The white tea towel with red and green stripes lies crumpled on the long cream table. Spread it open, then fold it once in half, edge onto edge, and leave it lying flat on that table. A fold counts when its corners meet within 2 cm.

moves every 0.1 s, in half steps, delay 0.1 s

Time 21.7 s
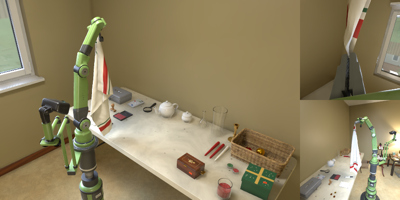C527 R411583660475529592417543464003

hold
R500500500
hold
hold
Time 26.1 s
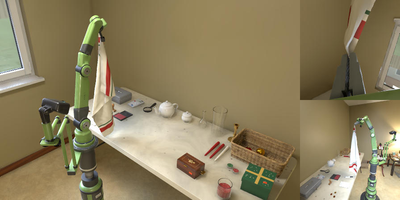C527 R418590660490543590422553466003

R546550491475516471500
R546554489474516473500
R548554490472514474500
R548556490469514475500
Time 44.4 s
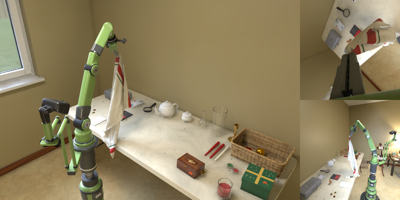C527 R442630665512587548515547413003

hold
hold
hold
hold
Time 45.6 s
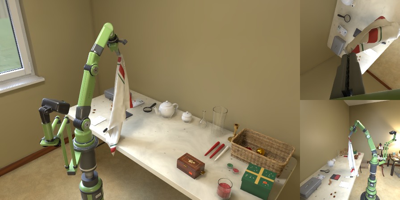C527 R447630665519585549493551414003

R519498505510536509500
R519500505510536509500
R517500505510536511500
R515500504510536511500
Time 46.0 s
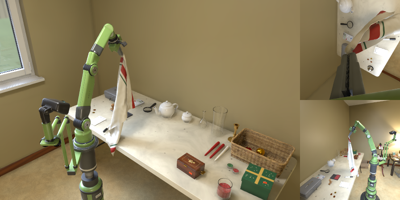C527 R451631666525583549469555423003

R515500504509536513500
R514500504509536513500
R514500504511536513500
R514500502511534515500
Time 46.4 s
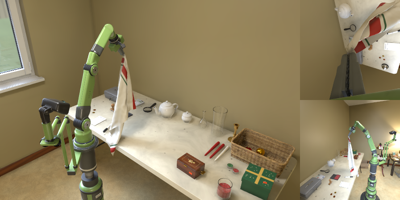C527 R454631667530582548446556437003

R515500500511534515500
R518500496511534515500
R518500494511534515500
R520500495510532517500
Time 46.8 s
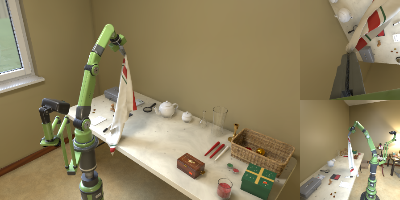C527 R457631666532582547428553456003

R520500495512534518500
R520500493512534516500
R520502493511532515500
R514502495506520510500
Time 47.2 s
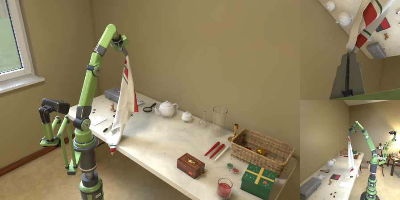C527 R461631665533583546414547478002

hold
hold
R500498500500500500500
hold
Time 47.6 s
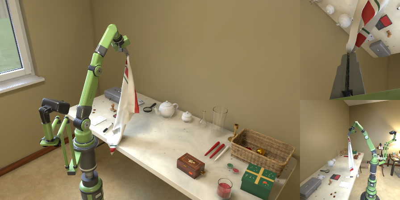C527 R462631665533583545413545481002

R500500500
hold
hold
hold
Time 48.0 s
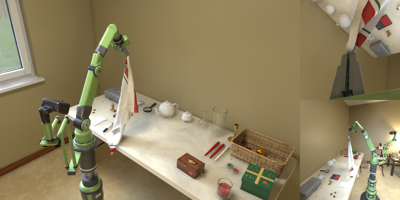C527 R462631665533583545413545482002

hold
hold
hold
hold
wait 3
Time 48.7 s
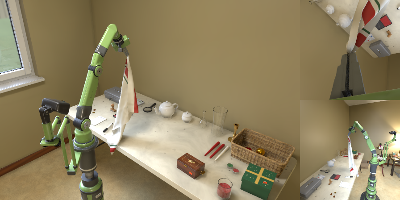C527 R462631665533583545413545481002

hold
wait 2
R495458480512504493500
R490416458525508484500
R487388441532512479500
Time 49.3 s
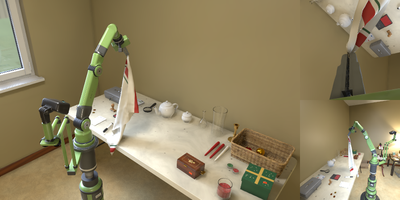C527 R461626663537579549414549485002

R491392440532512479500
R502396430529514477500
R516404422525518474500
R533418413520522470500
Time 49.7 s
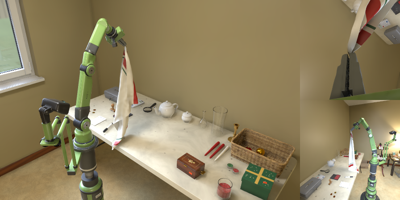C527 R460605650552561559422562504002

R547430407514526469500
R556444403510528470500
R563452401506528470500
R568460396504530470500
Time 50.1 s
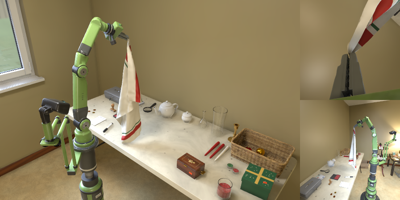C527 R468593634570545555436574521002

R573468395501530471500
R577478396499532473500
R583486398496532474500
R584494398496532476500
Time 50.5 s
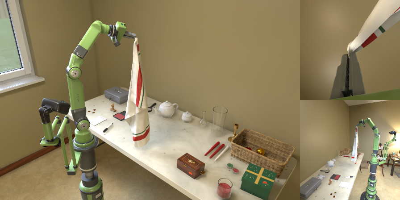C527 R485586611589527537460585534002

R586498399493532478500
R584500400493530478500
R581502403493530480500
R572504413494526482500
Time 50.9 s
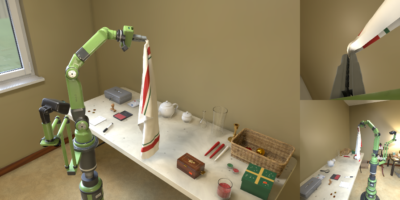C527 R501585591598514517481591537002

R562504427493522486500
R551502441495516488500
R546502450494514490500
R541502453496512491500
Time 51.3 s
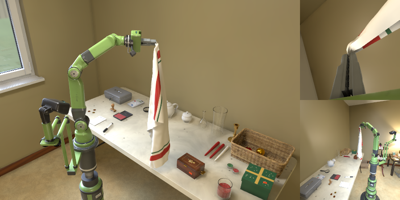C527 R513586577600505503494593535002

R539502452496512491500
R539502452496512491500
R537502454496512491500
R525502469
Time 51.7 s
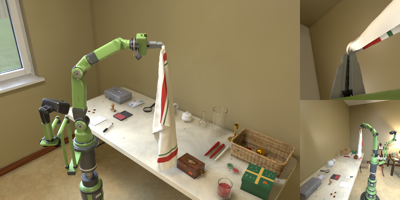C527 R521587568600499495502594533002

hold
hold
hold
hold
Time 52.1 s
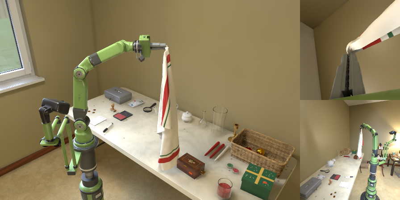C527 R523587565600497493505595532002

hold
hold
hold
hold
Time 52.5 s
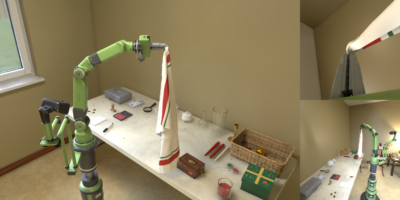C527 R523587565600497493505595532002

hold
hold
hold
hold
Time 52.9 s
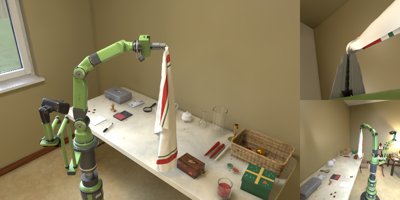C527 R523587565600497493505595532002

hold
hold
hold
hold
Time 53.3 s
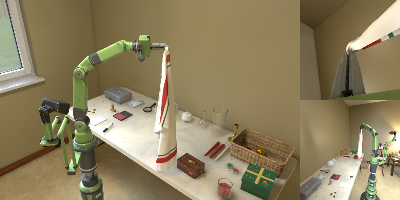C527 R523587565600497493505595532002

hold
hold
hold
hold
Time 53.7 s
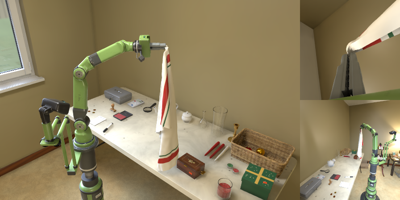C527 R523587565600497493505595532002

hold
hold
hold
R493516521507496512500
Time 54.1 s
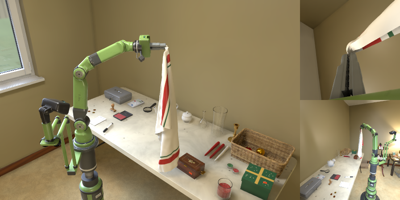C527 R523587565600497493505595532002

R487532540517494523500
R483540551521492530500
R483544551521492532500
R481548551520492534500
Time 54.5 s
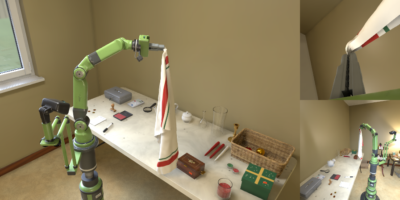C527 R521593572599513498489590542002

R481550551518492536500
R482552547513494537500
R484554545510494540500
R485554544508496539500
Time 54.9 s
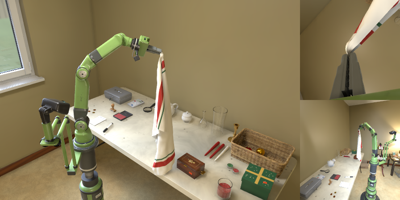C527 R517603582593537505466579550002

R483556543508496539500
R482558545508496539500
R482560547508496539500
R480566553506496541500
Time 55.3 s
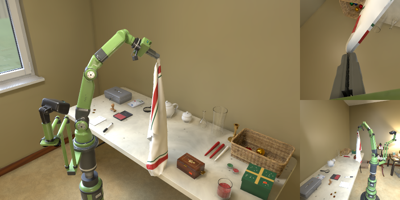C527 R513614591580560510445564553002

R479572558506496541500
R478582567504496540500
R477588573502496540500
R476592576502496542500
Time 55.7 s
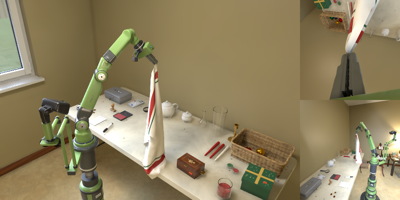C527 R509628603561578514429546553002

R475586572502496540500
R484556547502498525500
hold
R498504501499500502500
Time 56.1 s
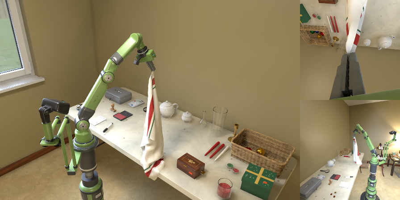C527 R505642615542589515420529552002

hold
hold
hold
hold
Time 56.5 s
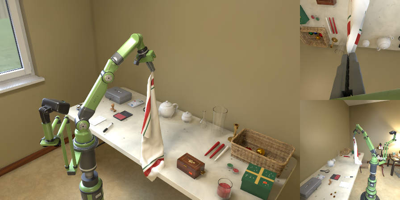C527 R505642615542589515420529552002

hold
hold
R500500500
hold
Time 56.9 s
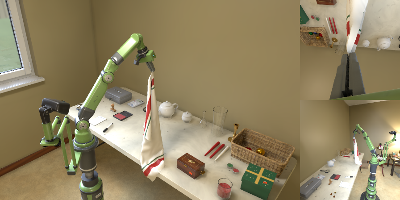C527 R505642615542589515420529552002

hold
hold
hold
hold
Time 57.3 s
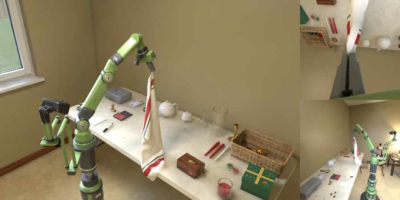C527 R505642615542589515420529552002

hold
hold
hold
hold
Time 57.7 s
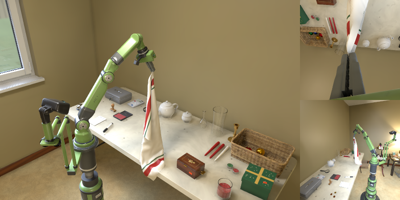C527 R505642615542589515420529552002

R504482501510510494500
R508464500520520487500
R508452500525524482500
R506452500527524482500
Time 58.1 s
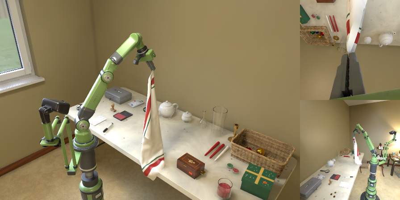C527 R506639615547587518424528559002

R508454500527524484500
R509456498527526484500
R508456500527526484500
R504456499528524487500
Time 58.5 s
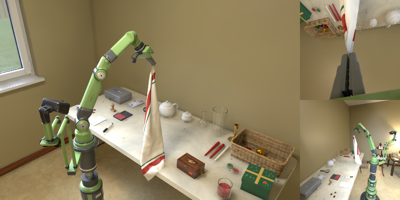C527 R508630615559577524439524575002

R504460499530522489500
R507462498530524489500
R506464500532524490500
R504466501531522492500
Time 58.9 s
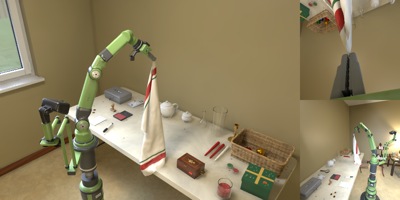C527 R509621614571565527456510589002

R502468501531522492500
R502468499533522492500
R504468499533522494500
R504470499530520495500
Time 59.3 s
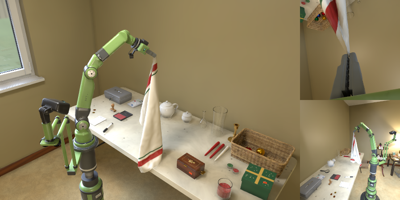C527 R510615614578555530470491595002

R502480501520512495500
hold
hold
hold
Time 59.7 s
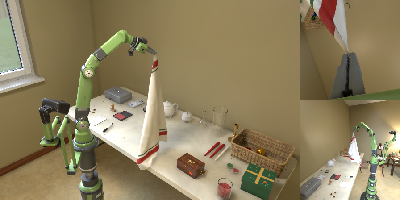C527 R510612614581550530477481595002

hold
hold
hold
hold
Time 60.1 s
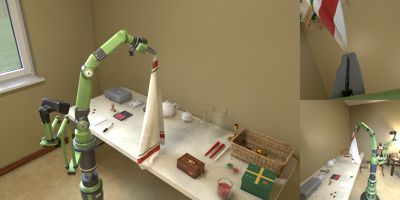C527 R510612614581550530477481595002

hold
hold
hold
hold
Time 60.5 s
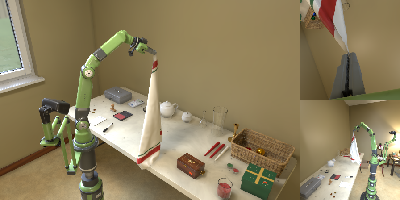C527 R510612614581550530477481595002

hold
hold
hold
hold
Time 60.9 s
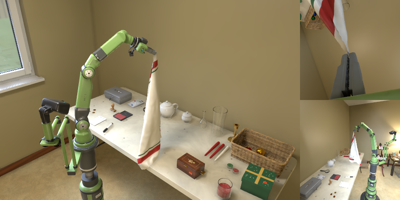C527 R510612614581550530477481595002

hold
hold
hold
hold
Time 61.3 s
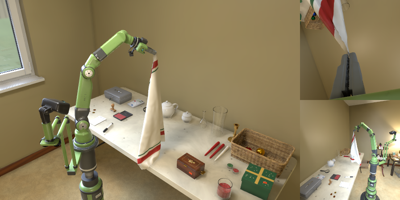C527 R510612614581550530477481595002

hold
hold
hold
hold
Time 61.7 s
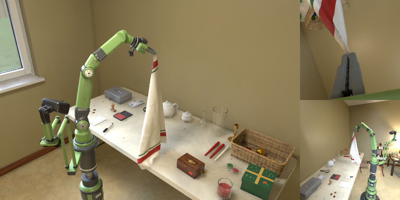C527 R510612614581550530477481595002

hold
R492528508493496513500
R483558516483492525500
R480576522479490534500
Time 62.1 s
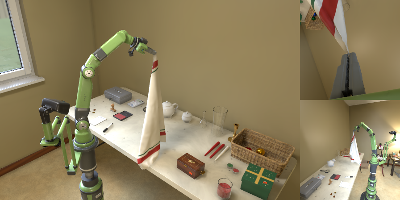C527 R509613615580552530476482595002

R476576521477488533500
R473574524477484531500
R470570529478482529500
R467566533476478529500
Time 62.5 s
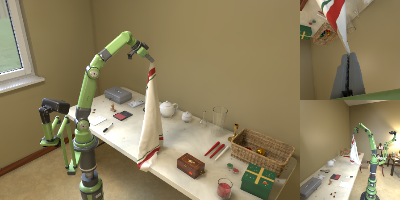C527 R504630620562574526470492595002

R466564535476476527500
R466560535477474525500
R466556535477474523500
R469552533478470519500
